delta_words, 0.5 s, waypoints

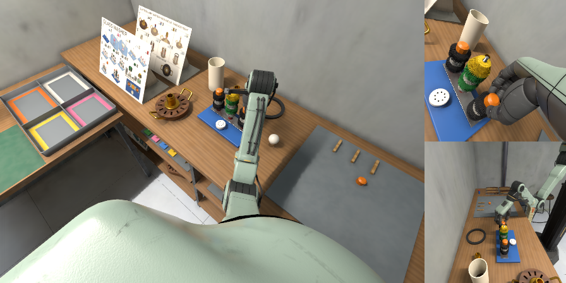R 147 611 590, 0 100 0, 20 0 98, 24, tips 18 36 148, 31 78 149, 8 79 149, -13 48 78. Base. Camera 767, 0 82 57, 100 0 0

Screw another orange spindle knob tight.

R left 2 away 2 cw 51 tipright 1 close 21t509526491i498486496m499487496r500501493 B500500500
